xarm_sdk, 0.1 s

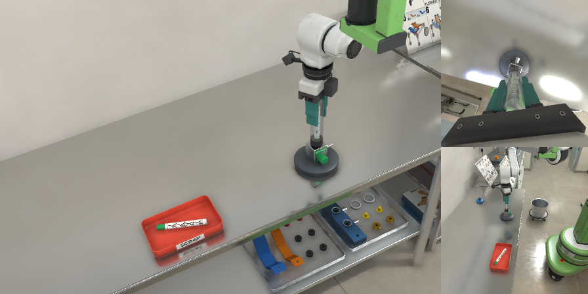R 670 121 160, 0 0 -100, 48 -88 0, 32. Base. Camera -91 631 856, 73 -24 -65, -40 -91 -12
arm.set_servo_cartesian([670.3, 121.5, 159.6, 179.8, -0.1, 28.6])
arm.set_gripper_position(291)
base.move(0.0, 0.0, 0.0)

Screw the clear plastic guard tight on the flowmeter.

arm.set_servo_cartesian([669.5, 121.6, 159.3, 179.8, -0.1, 0.9])
arm.set_gripper_position(217)
base.move(0.1, 0.0, 0.0)
